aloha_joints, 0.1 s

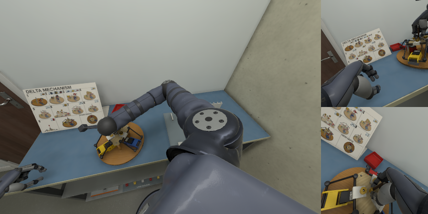R joints 66 44 -88 119 33 -100 122, 493 -195 123, 7 8 -99, 69 -72 0, 0, tips 11 35 123, 18 58 125, 6 44 69, -10 40 61, -21 40 55. L joints 44 39 -51 74 106 -44 -40, 612 144 101, -1 -47 -88, -68 65 -34, 16, tips 15 -31 124, 24 -62 125, 6 -63 125, -10 -40 66, -21 -39 59. Torso joints 799. Base. Head -55 46. Camera 96 -66 662, 40 -58 -72, -82 -57 0
[0.768, 0.684, -0.889, 1.290, 1.847, -0.776, -0.698, 0.17, 0.015, -0.031, 0.124, 0.024, -0.062, 0.125, 0.006, -0.063, 0.125, -0.010, -0.040, 0.066, -0.021, -0.039, 0.059, 1.150, 0.764, -1.534, 2.072, 0.584, -1.753, 2.127, 0.00, 0.011, 0.035, 0.123, 0.018, 0.058, 0.125, 0.006, 0.044, 0.069, -0.010, 0.040, 0.061, -0.021, 0.040, 0.055, 0.799, 0.000, 0.000, 0.000, -0.968, 0.798]

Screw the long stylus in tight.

[0.766, 0.685, -0.889, 1.292, 1.847, -0.774, -0.697, 0.17, 0.015, -0.031, 0.125, 0.024, -0.063, 0.125, 0.006, -0.063, 0.125, -0.010, -0.040, 0.066, -0.021, -0.039, 0.059, 1.166, 0.629, -1.520, 1.938, 0.735, -1.983, 2.479, 0.00, 0.018, 0.053, 0.118, 0.019, 0.041, 0.118, 0.006, 0.044, 0.067, -0.010, 0.041, 0.058, -0.021, 0.040, 0.054, 0.800, 0.000, 0.000, 0.000, -0.967, 0.798]
